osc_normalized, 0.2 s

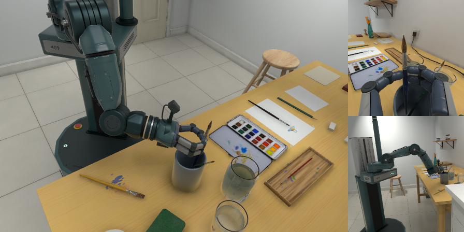R 471 512 142, -2 99 -14, 99 5 16, 5, tips 0 -12 108, 10 8 109, -10 8 109. Camera 879 453 582, -74 -5 -67, -15 99 9

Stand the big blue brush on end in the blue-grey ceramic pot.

[0.000, -0.003, -0.007, 0.000, 0.000, 0.000, 1.00, 0.000, 0.000, 0.000, 0.000, 0.000, 0.000, 0.000, 0.000, 0.000]
